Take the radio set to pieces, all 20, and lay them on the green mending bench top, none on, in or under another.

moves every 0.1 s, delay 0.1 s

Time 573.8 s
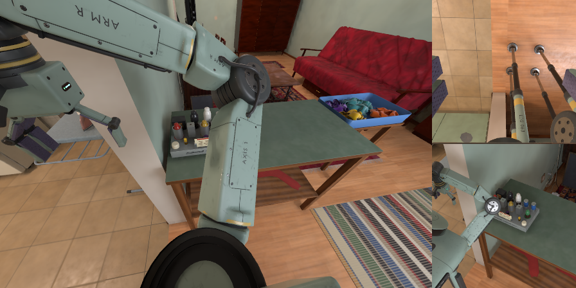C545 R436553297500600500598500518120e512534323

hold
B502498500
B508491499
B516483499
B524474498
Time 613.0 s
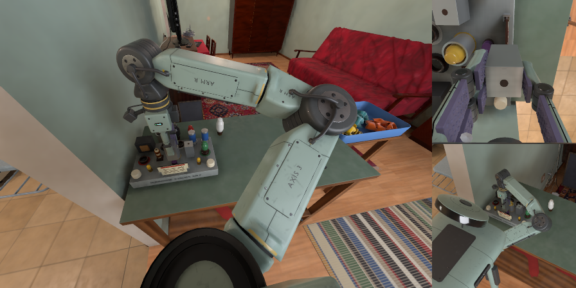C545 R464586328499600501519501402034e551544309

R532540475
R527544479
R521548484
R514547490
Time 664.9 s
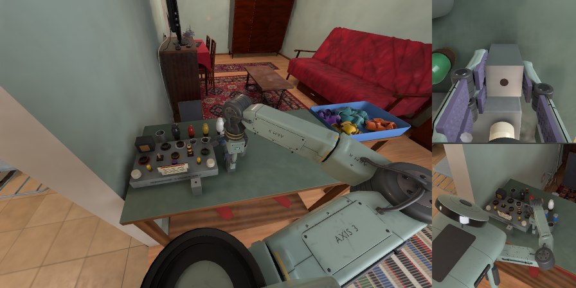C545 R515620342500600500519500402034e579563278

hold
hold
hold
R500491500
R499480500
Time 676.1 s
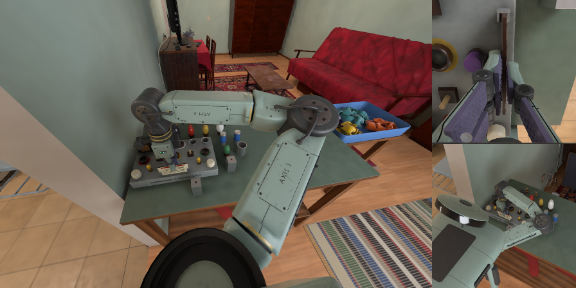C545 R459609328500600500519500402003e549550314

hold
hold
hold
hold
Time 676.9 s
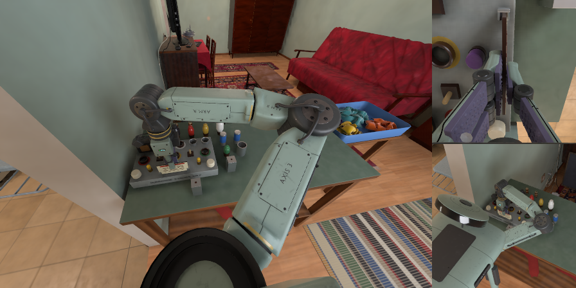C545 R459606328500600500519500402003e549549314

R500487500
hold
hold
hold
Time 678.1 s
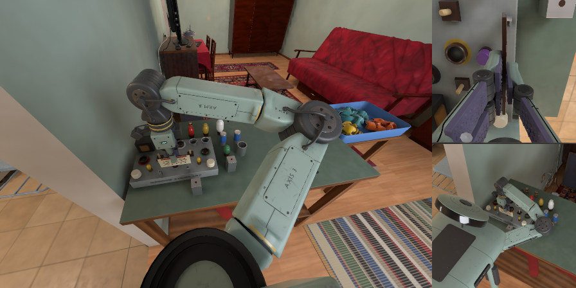C545 R464597329499600509519509402003e551553313

R556495509511500502500
R558499509511500502500
R556501509511500501500
R557503510512500501500
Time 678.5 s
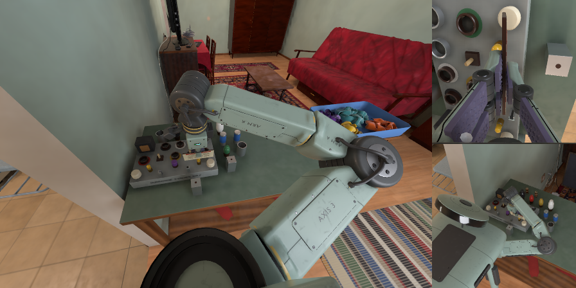C545 R487595333494597525518526405003e571560294

R557504510512500502500
R558505509512500502500
R558507509512501502500
R556509509512501501500
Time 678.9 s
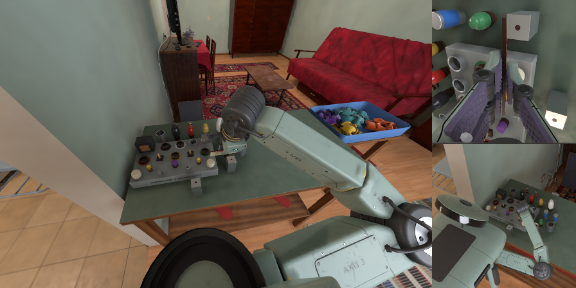C545 R510597337491591541517542411003e584577269

R557511509512500501500
R555512509512500502500
R550517508512500502500
R541523507512501502500e481561463
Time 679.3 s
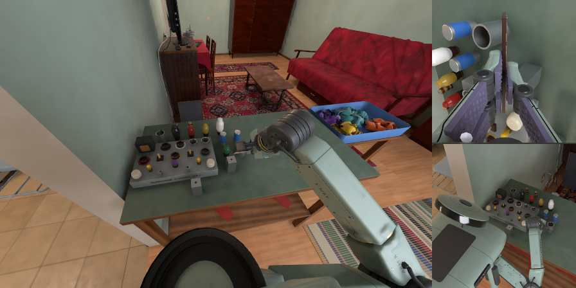C545 R534602341488582556515557420003e585597246

R525535505512501502500e471569470
R510546503511500502500e463569471
R500541501507500500500e465555481
R497529500e472541496
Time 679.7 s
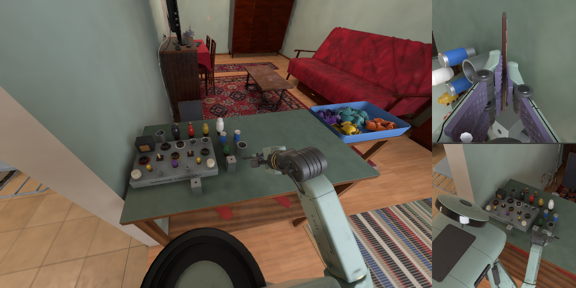C545 R543617342486571569513570430003e574624231

R498518500e482525502
R499511500e491512501
R500504499e495507501
R499503500499500500534e495508504
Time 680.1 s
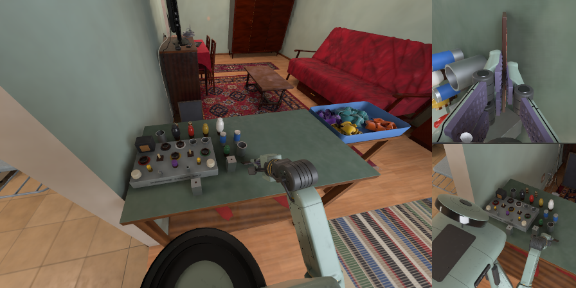C545 R542623343487570570513571431003e565636230

R500503500499500500500e497505505
hold
R500500500
hold
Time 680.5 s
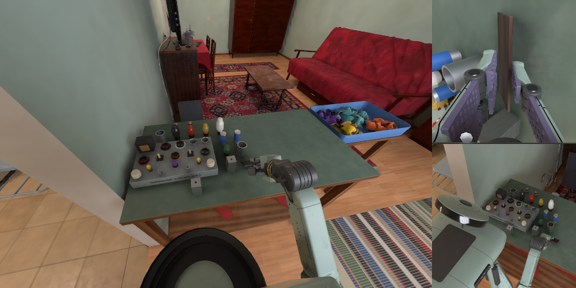C545 R542624342487571570513571431020e563638231

hold
hold
hold
hold
Re495506504
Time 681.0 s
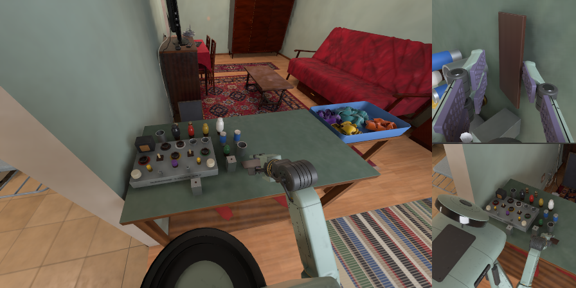C545 R542624342487571569513571431040e564638231

Re490513510
Re487517513
R500500499e488515511
R501500496e491509504
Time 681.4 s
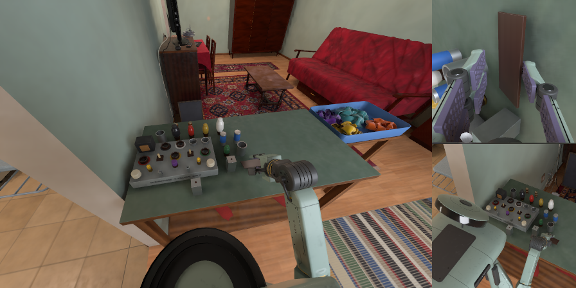C545 R542624342487571570513571431040e560642234

R501499492
R502498490
R502498490
R501498494
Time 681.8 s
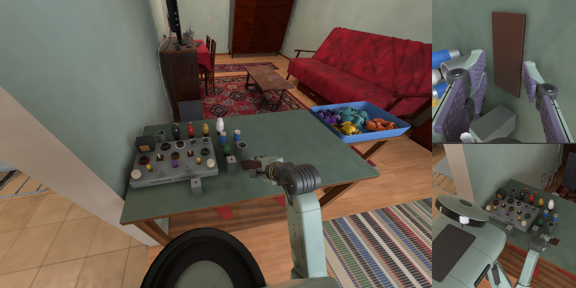C545 R543623339487571570513571431040e557645234

hold
R500500500
hold
R500500500
R500498500
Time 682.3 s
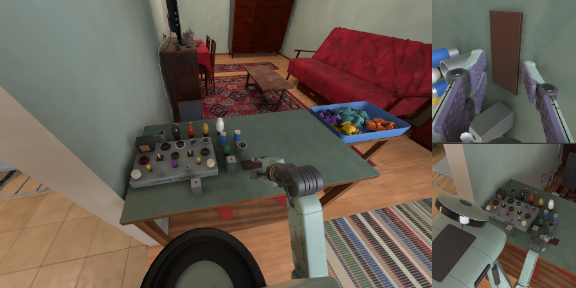C545 R543623338487571569513571431040e557645233

R500495500
R499490500
R497486500499501500500
R494483500497506500500
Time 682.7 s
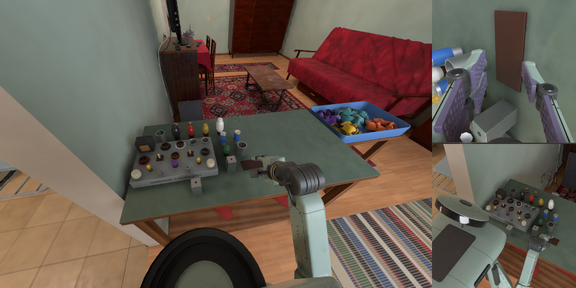C545 R543620338487571569513571430040e559643234

R492482500494512499500
R489482500492515499500e535458523
R485483501492516500500e537447525
R483486501492517501500e534442527
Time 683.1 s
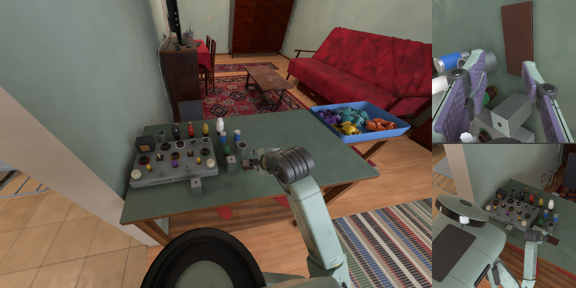C545 R539613338499577564501564423040e570631241

R481488500492517501500e527440533
R480490500492517501500e520442537
R479492500492517502500e513443539
R478494500492517503500e507445538
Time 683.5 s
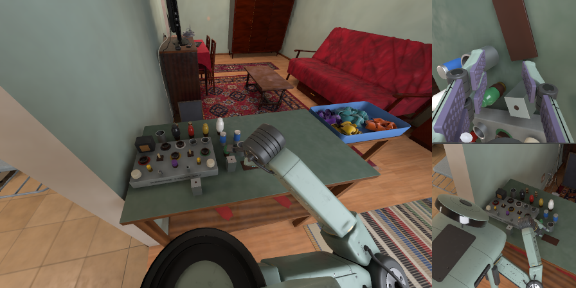C545 R531608338513584553481554418040e582607255

R478495500492517503500e502447537
R478496500492516504500e497451534
R477497500492517504500e494454533
R477497500493517504500e490457531
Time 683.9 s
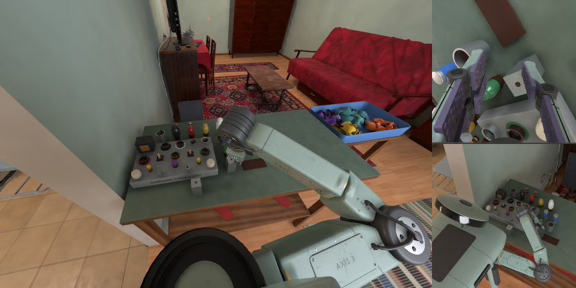C545 R522606338520590539459544420040e584585270

R476498500493517505500e488459527
R477499500494517506500e487464522
R477499500494517506500e486464519
R476500500494516506500e485465517
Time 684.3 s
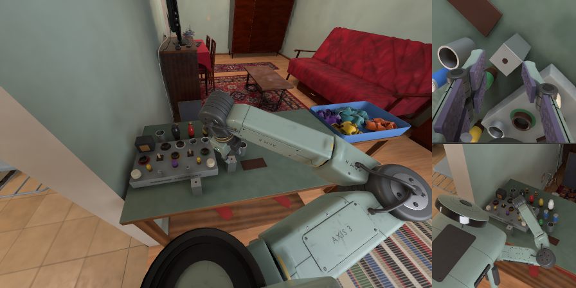C545 R512605338522594525438533429040e579567282

R476501500494516507500e485469514
R477501500495517507500e486473511
R478501500495517508500e487477509
R479502500496517508500
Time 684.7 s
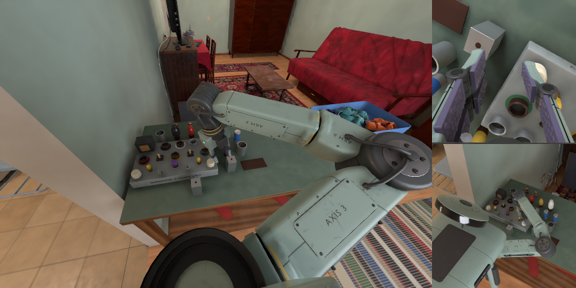C545 R502606338518598512420521445040e572554288

R482502500496517508500
R486502500496517508500
R489501501497516508500
R492501500498516509500
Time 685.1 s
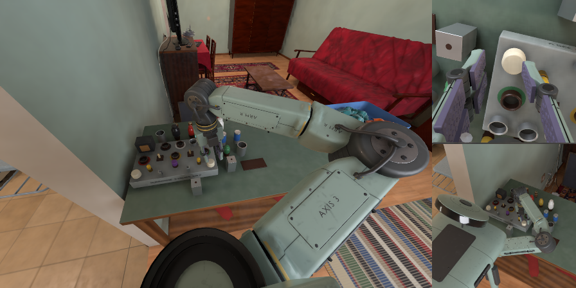C545 R495607338508600502407509465040e569551292

R496501500498515508500
R498500500
R500500500500503501500
hold
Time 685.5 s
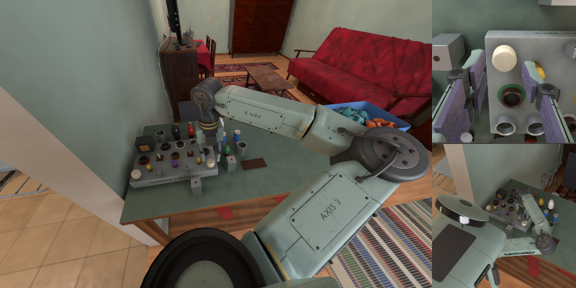C545 R494607338500600500402500481040e570553291

hold
R500508500
R500517500
R500520501
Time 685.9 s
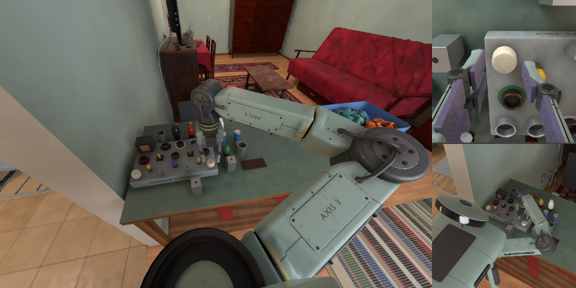C545 R494609338500600500402500481040e571553291

R500517500
R500511500
R500506500
hold
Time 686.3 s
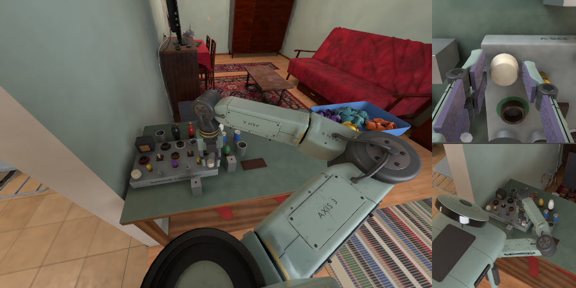C545 R494615338500600500402500481040e571556291

hold
R500500500500500500483
hold
hold
hold
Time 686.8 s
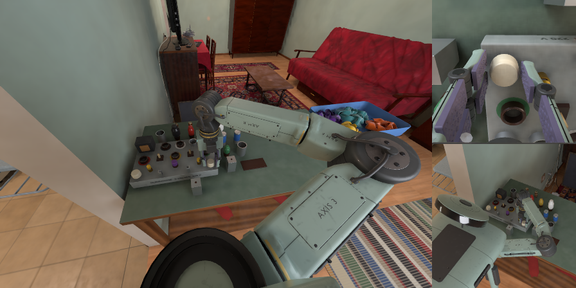C545 R494615338500600500402500481034e571556291

hold
hold
hold
R501500500500500500504
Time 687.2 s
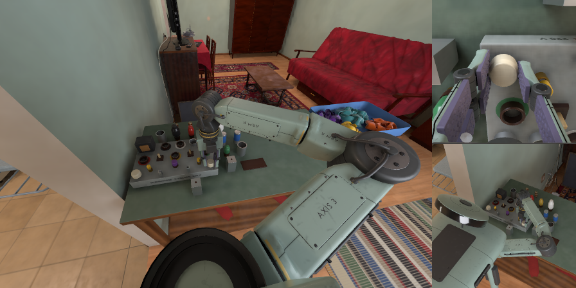C545 R494615338500600500402500481030e571557292

hold
hold
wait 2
R501497500
R501493500
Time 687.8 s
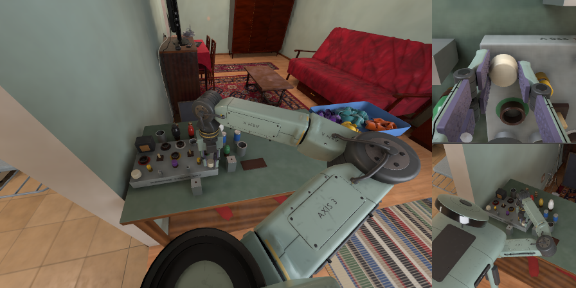C545 R494615338500600500402500481030e571557291

R501486500
R500481500
R500481500
R500485500
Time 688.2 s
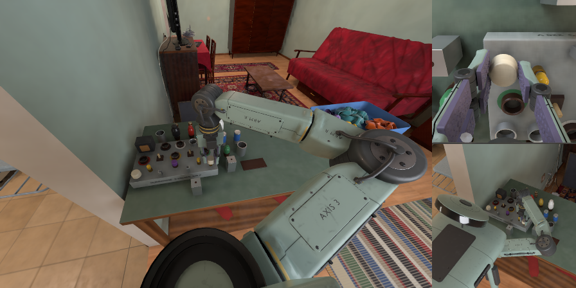C545 R494610338500600500402500481030e571554291

R500491500
hold
hold
hold
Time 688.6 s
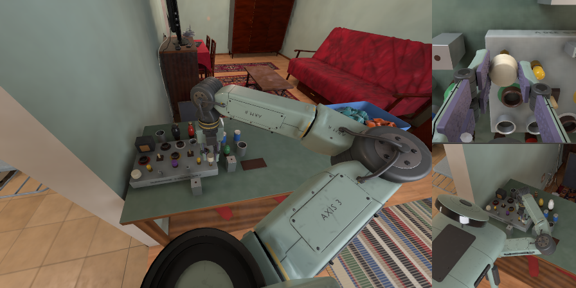C545 R494606338500600500402500481030e570552290

R503501498500507500500
R508501495500515500500
R515501490500518500500
R521502486500518500500
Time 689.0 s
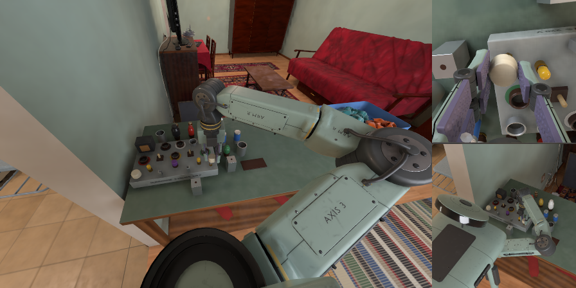C545 R496607337500600500400500494030e571552289

R525505484500518500500
R527507484500519500500
R526509484500519500500
R526511483500518500500
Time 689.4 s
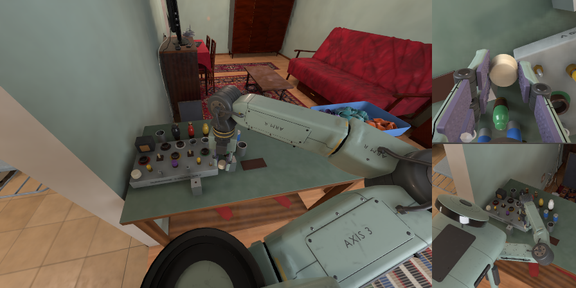C545 R506609330500600500402500521030e577551276

R525515484499518500500
R523519486499518500500
R517524489500518500500e507509478
R513526491500516499500e506510485
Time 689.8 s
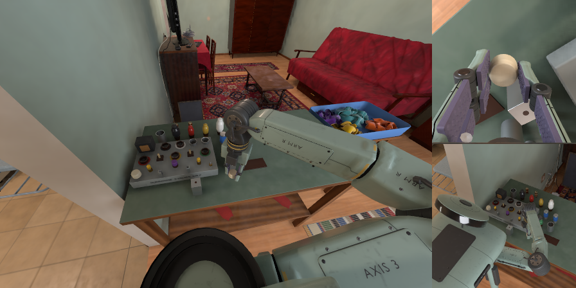C545 R516616324500600500411500546030e581553263

R507524495500510499500
R504521498
R501515500
R500509500
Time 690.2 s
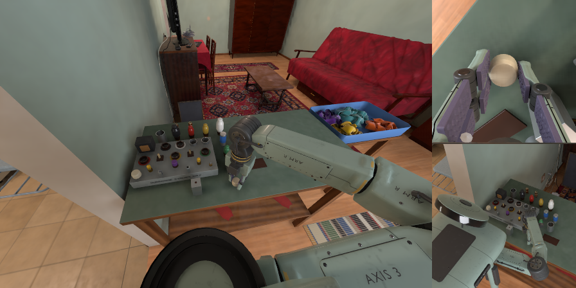C545 R519626322500600500417500556030e583557259

R500506500
R500504500
R500503500
R500502500500500500515
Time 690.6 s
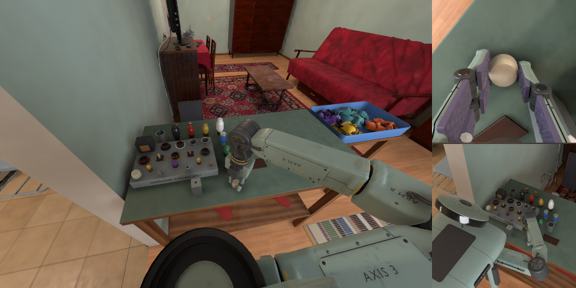C545 R519628322500600500417500556030e583558259

R500501500500500500510
hold
hold
hold
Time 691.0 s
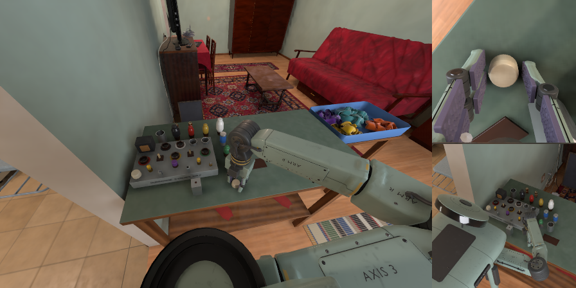C545 R519628322500600500417500556040e583559259

hold
R500491500500506500500
R499480500500512500500
R494466503500515500500
R488457506500516500500
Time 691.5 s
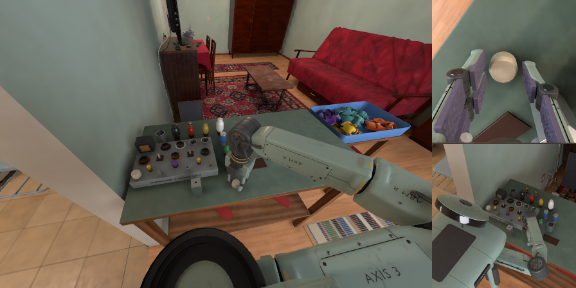C545 R519625322500600500422500562040e583556259

R478457511500516500500e490482522
R470463514500516500482e489490534
R464471518499515501500e485489541
R460476520500515501500e481493548
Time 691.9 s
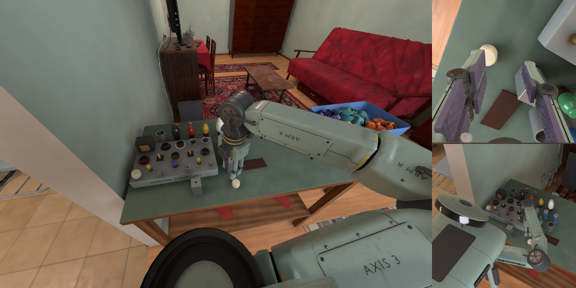C545 R511608326501600500438500579040e579548267

R456484521500516500500e478495551
R455491521500516500500e476503553
R457500521500515500500e474502547
R462508519500515501500
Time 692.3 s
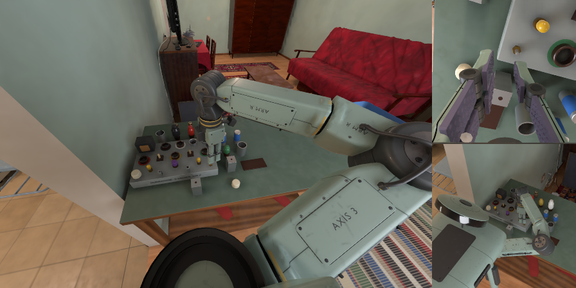C545 R493600335501600500458500591022e570546287

R475513513501515500500
R487514506501515500500
R496509502501509501500
hold
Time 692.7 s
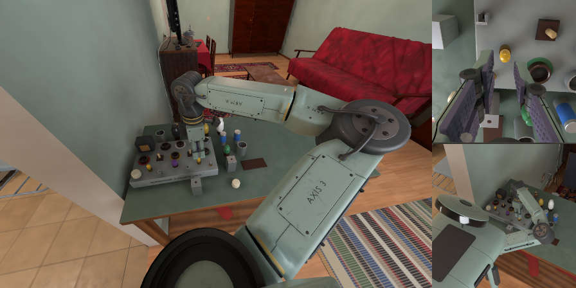C545 R482604340501600500478500598022e562544298

hold
R501500499500500500500
R501502500
R500509500
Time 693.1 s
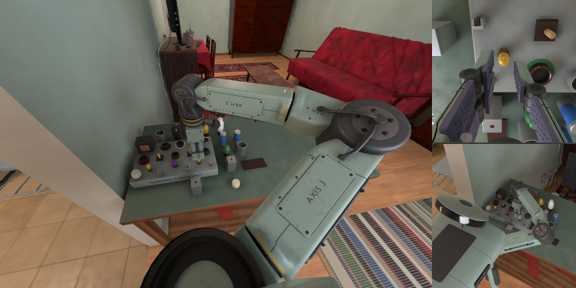C545 R482605340500600500481500598022e562544298

R500517500
R500519500
R500516500
R500511500
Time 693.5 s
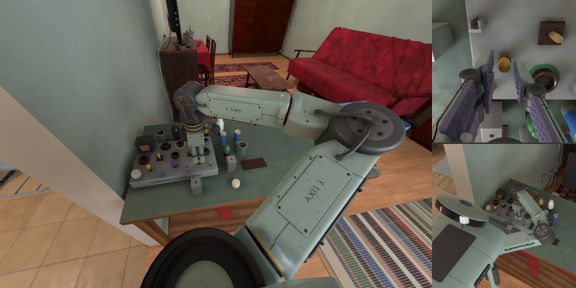C545 R482611340500600500481500598022e562546299

R500506499
R500502500
hold
hold
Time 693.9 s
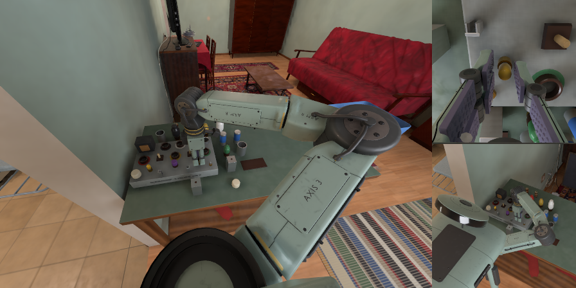C545 R482614340500600500481500598022e562547299

R500500500500500500487
hold
hold
hold
hold
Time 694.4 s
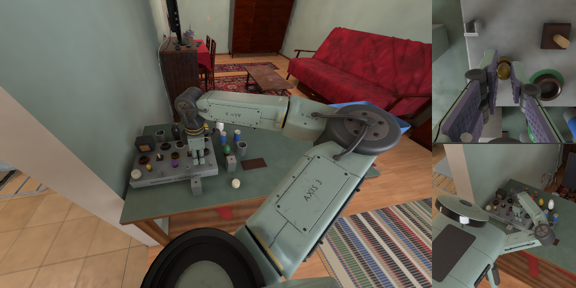C545 R482614340500600500481500598013e562547299

hold
hold
hold
R500499499500478500500
R500499499500455500500e504519506
